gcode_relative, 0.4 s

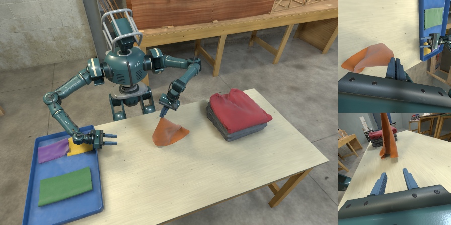R 476 -192 934, 14 94 -30, 99 -14 0, 45. L 520 103 1097, -1 -47 -88, -43 -80 43, 2. Base. Camera 1325 -137 1938, -67 24 -70, 33 94 0

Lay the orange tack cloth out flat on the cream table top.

T1 G91 G1 X-30.2 Y44.5 Z-11.1 A1.4 B-0.4 C-12.1 S44.6
T2 G91 G1 X0.0 Y0.0 Z0.0 A0.0 B0.0 C0.0 S5.5
